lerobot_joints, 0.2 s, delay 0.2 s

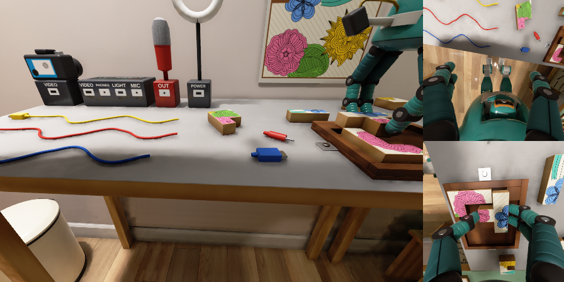R joints 89 89 -56 129 -85 86 -110, 409 -267 828, -1 1 -100, 99 -13 -1, 46, tips 0 -32 145, 12 31 146, -12 31 146. L joints 129 52 -57 115 -64 105 8, 368 49 1020, 0 0 -100, 0 -100 0, 126, tips 0 75 145, 12 -74 147, -12 -74 147. Torso joints 357. Base. Camera 183 -6 908, 89 -6 -45, -7 -100 0
{"right_j1.pos": 88.9, "right_j2.pos": 89.3, "right_j3.pos": -56.3, "right_j4.pos": 128.6, "right_j5.pos": -85.0, "right_j6.pos": 86.5, "right_j7.pos": -110.5, "right_grip.pos": 37, "right_thumb_x.pos": 0.0, "right_thumb_y.pos": -32.0, "right_thumb_z.pos": 145.0, "right_index_x.pos": 11.5, "right_index_y.pos": 31.3, "right_index_z.pos": 146.2, "right_middle_x.pos": -11.5, "right_middle_y.pos": 31.3, "right_middle_z.pos": 146.2, "left_j1.pos": 129.4, "left_j2.pos": 52.0, "left_j3.pos": -56.7, "left_j4.pos": 115.1, "left_j5.pos": -63.6, "left_j6.pos": 105.3, "left_j7.pos": 8.4, "left_grip.pos": 100, "left_thumb_x.pos": 0.0, "left_thumb_y.pos": 75.1, "left_thumb_z.pos": 145.4, "left_index_x.pos": 11.5, "left_index_y.pos": -74.1, "left_index_z.pos": 146.5, "left_middle_x.pos": -11.5, "left_middle_y.pos": -74.1, "left_middle_z.pos": 146.5, "t1.pos": 356.8, "forward.pos": 0.0, "left.pos": 0.0, "turn_left.pos": 0.0}

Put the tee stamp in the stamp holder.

{"right_j1.pos": 87.9, "right_j2.pos": 88.8, "right_j3.pos": -56.8, "right_j4.pos": 128.7, "right_j5.pos": -86.3, "right_j6.pos": 85.6, "right_j7.pos": -110.3, "right_grip.pos": 25, "right_thumb_x.pos": 0.0, "right_thumb_y.pos": -18.5, "right_thumb_z.pos": 142.1, "right_index_x.pos": 11.5, "right_index_y.pos": 21.2, "right_index_z.pos": 144.4, "right_middle_x.pos": -11.5, "right_middle_y.pos": 21.2, "right_middle_z.pos": 144.4, "left_j1.pos": 129.4, "left_j2.pos": 52.0, "left_j3.pos": -56.7, "left_j4.pos": 115.1, "left_j5.pos": -63.6, "left_j6.pos": 105.3, "left_j7.pos": 8.4, "left_grip.pos": 100, "left_thumb_x.pos": 0.0, "left_thumb_y.pos": 75.2, "left_thumb_z.pos": 145.4, "left_index_x.pos": 11.5, "left_index_y.pos": -74.1, "left_index_z.pos": 146.5, "left_middle_x.pos": -11.5, "left_middle_y.pos": -74.1, "left_middle_z.pos": 146.5, "t1.pos": 356.8, "forward.pos": 0.1, "left.pos": -0.1, "turn_left.pos": 0.0}
